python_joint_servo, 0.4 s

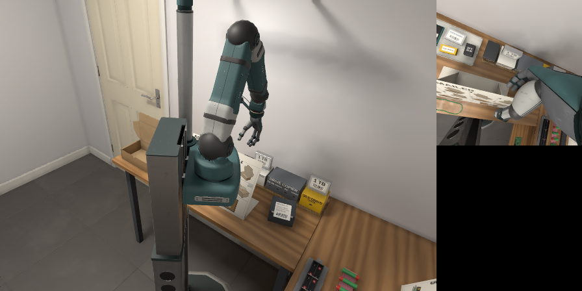R joints -62 16 127 35 31, 202 331 349, -51 -29 -81, 69 42 -58, 60, tips 15 10 125, 21 84 125, 4 84 125. Torso joints 868. Base. Camera 48 -747 1005, 2 84 -54, 100 1 6
arm.servo_j([-1.082, 0.287, 2.213, 0.616, 0.543])
arm.gripper.move(0.060)
arm.move_thumb(0.015, 0.010, 0.125)
arm.move_index(0.021, 0.084, 0.125)
arm.move_middle(0.004, 0.084, 0.125)
torso.move(0.868)
base.move(0.000, 0.000, 0.000)

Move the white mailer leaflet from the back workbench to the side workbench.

arm.servo_j([-1.083, 0.289, 2.210, 0.617, 0.535])
arm.move_thumb(0.015, 0.009, 0.125)
arm.move_index(0.021, 0.084, 0.126)
base.move(0.031, 0.003, 0.221)
